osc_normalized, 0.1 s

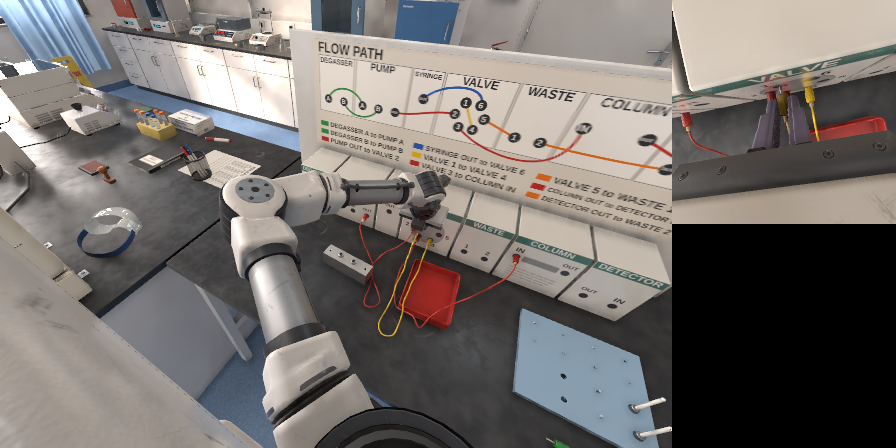R 848 107 119, 50 0 -87, 0 -100 0, 11. Base. Head 30 44. Camera 241 41 660, 62 36 -69, 50 -87 0

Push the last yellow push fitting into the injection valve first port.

[0.027, -0.002, 0.002, 0.000, 0.000, 0.000, 1.00, 0.000, 0.000, 0.000, 0.000, 0.000]
